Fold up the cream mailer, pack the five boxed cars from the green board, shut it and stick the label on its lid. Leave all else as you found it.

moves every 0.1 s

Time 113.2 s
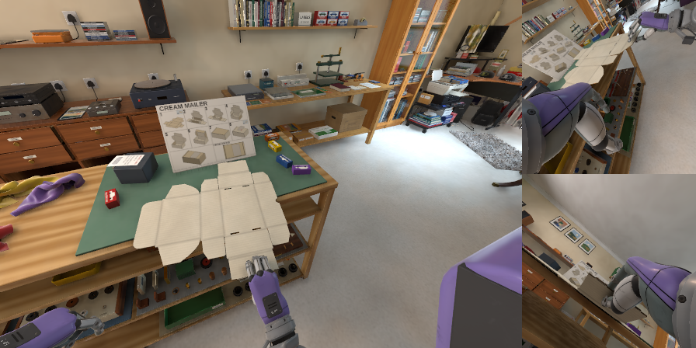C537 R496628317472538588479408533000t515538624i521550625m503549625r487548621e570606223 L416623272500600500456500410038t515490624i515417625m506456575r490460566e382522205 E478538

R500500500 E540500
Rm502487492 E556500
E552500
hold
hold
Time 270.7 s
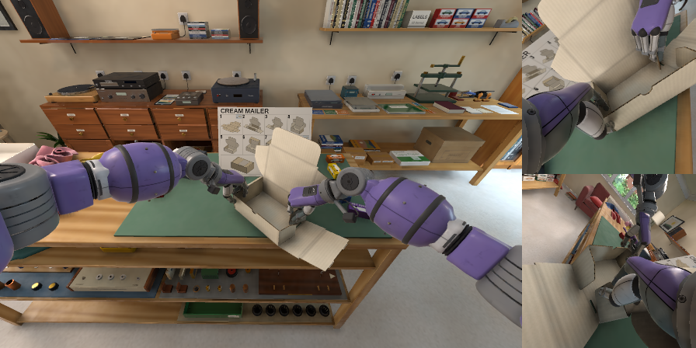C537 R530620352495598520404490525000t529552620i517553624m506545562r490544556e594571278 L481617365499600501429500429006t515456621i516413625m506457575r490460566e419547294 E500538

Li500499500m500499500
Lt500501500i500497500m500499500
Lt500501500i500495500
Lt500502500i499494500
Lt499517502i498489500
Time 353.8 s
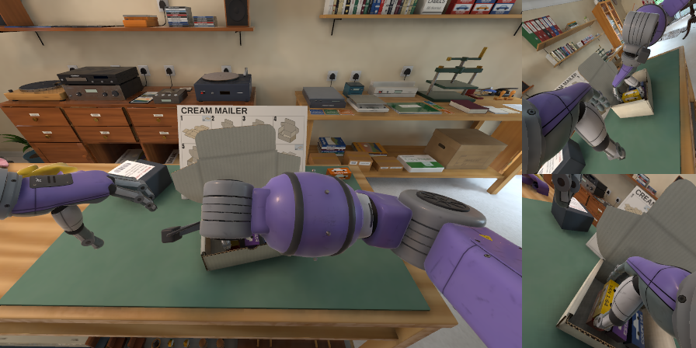C537 R481596322498600506478494597070t515505624i521589625m504590625r487589621e563559295 L441571306518597516429524434084t515503624i521404625m504404625r488404622e376529221 E500538

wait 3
Rt500512500i500493500m500497500r501498500
Rt500501500i500499500m500499500r500499500
Rt500499500i500501500m500501500r500501500
Rt500499500i500502500m500502500r500502500
Rt500499500i500503500m500503500r500503500
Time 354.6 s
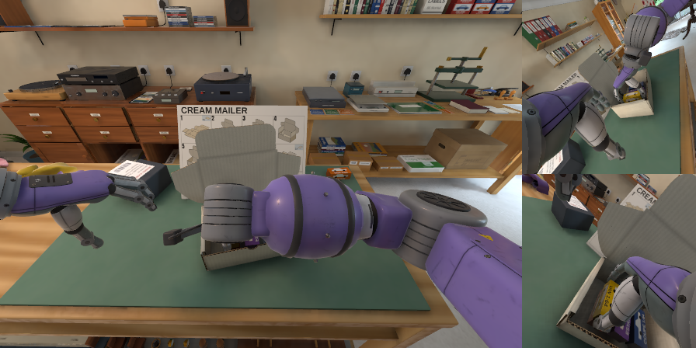C537 R481597322498600506478493597074t515502624i521591625m504591625r487590621e563559294 L441571306518597516429524434084t515503624i521404625m504404625r488404622e376529221 E500538

Rt500498500i500503500m500503500r500503500
Rt500495500i500505500m500505500r500505500
Rm500503500
R500501500t500498500
hold
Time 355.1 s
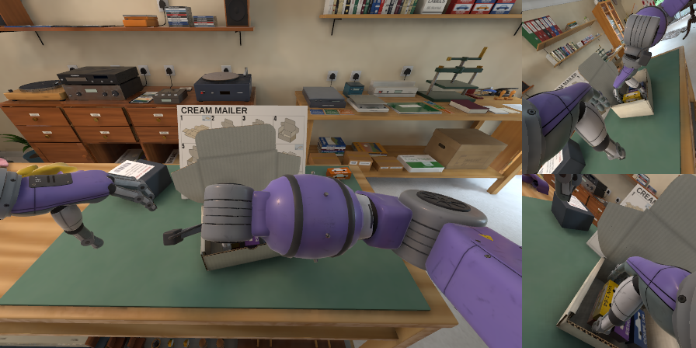C537 R481597322498600506478493597084t515497624i522596625m504596625r487596622e563559294 L441571306518597516429524434084t515503624i521404625m504404625r488404622e376529221 E500538

hold
hold
R500487500
R500464500
R511453497500501500500
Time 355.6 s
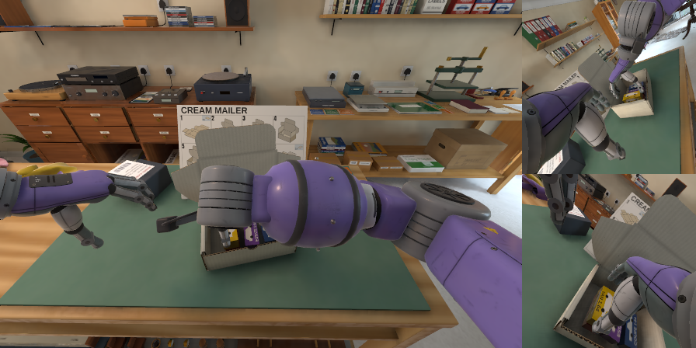C537 R482587321498600507478493597084t515497624i522596625m504596625r487596622e563556296 L441571306518597516429524434084t515503624i521404625m504404625r488404622e376529221 E500538

R532458493500502500500e525479501
R549470497500502500500e543483493
R559481509500502500500e554488485
R560491522500502499500e554492479
R557496531499502499500e549496476
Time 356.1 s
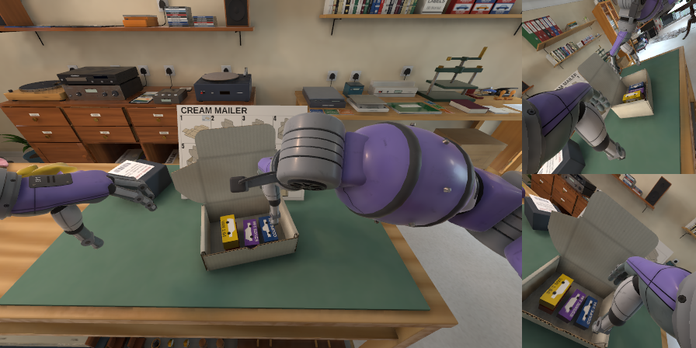C537 R510575327499600507482493598084t515497624i522596625m504596625r487596622e585549290 L441571307518597516429525434084t515503624i521404625m504404625r488404622e376529221 E500538

R556498538499503500500e541494476
R554500539
R553500540501502500500
R551501540501503500500
R549503542i499500500
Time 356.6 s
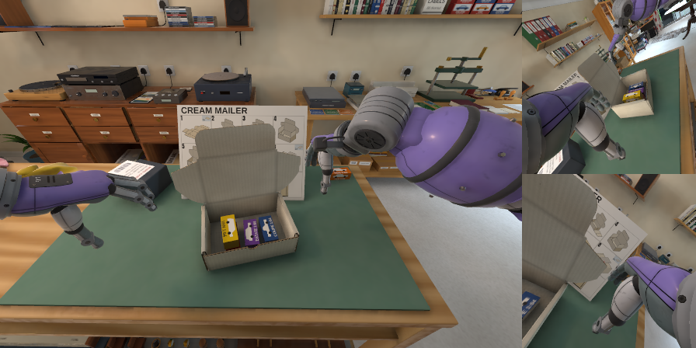C537 R539575349499600506486493599084t515497624i521596625m504596625r487596622e603547279 L441571306518597516429525434084t515503624i521404625m504404625r488404622e376529221 E500538

R544507541500502500500
R541510542e501498500
R536513543501502500500e495499505
R530516542
R526519542501501499500
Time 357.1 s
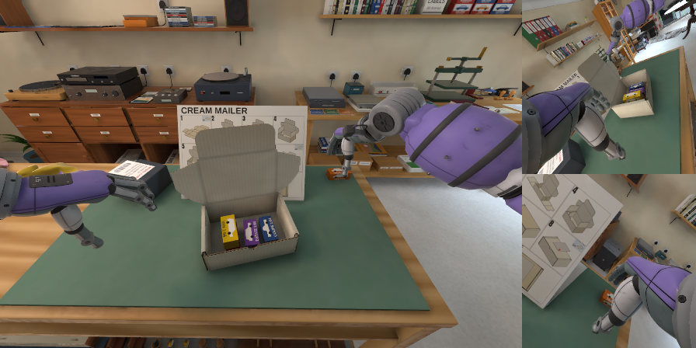C537 R560582372498600506489494599083t515497624i521596625m504596625r487596622e602547280 L441571307518597516429524434084t515503624i521404625m504404625r488404622e376529221 E500538

R524521543501501499500
R522521544
R517516534501501500500
R507508516
hold
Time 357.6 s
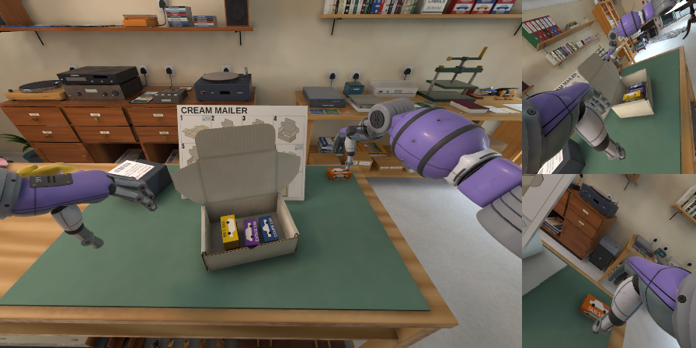C537 R568590388498600506490493599083t515497624i521596625m504596625r487596622e590548288 L441571306518597516429524434084t515503624i521404625m504404625r488404622e376529221 E500538

hold
R499500500
R500501501500501500500t500507500i500494500m500494500r500494500
R501503502500502500500t500512500i500489500m500489500r500489500
R501509502500502500500t500507501i500497500m500498500r500494500
